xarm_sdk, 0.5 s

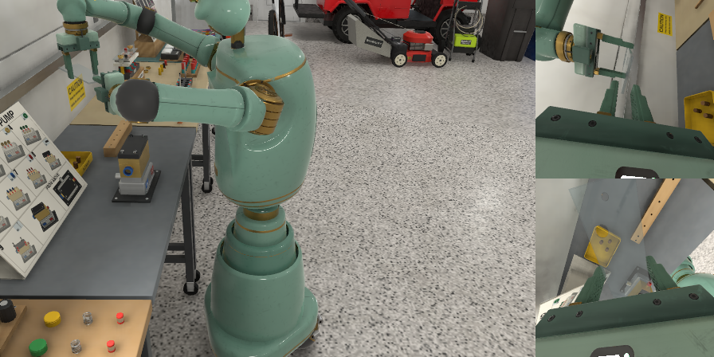R 533 -220 1143, 0 0 -100, -87 -50 0, 67. L 481 -100 1141, 49 -87 0, 0 0 -100, 22. Base. Camera 345 1273 1567, -24 -84 -49, -97 25 4
right.set_servo_cartesian([532.5, -220.1, 1143.0, -179.8, 0.1, -60.3])
right.set_gripper_position(521)
left.set_servo_cartesian([480.7, -99.8, 1140.8, -90.1, 0.1, -150.7])
left.set_gripper_position(168)
base.move(0.0, 0.0, 0.0)

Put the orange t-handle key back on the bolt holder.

right.set_servo_cartesian([532.4, -220.2, 1143.2, -179.8, 0.1, -60.3])
right.set_gripper_position(476)
left.set_servo_cartesian([488.2, -110.7, 1142.2, -90.1, 0.1, -150.7])
base.move(-0.1, 0.0, 0.0)
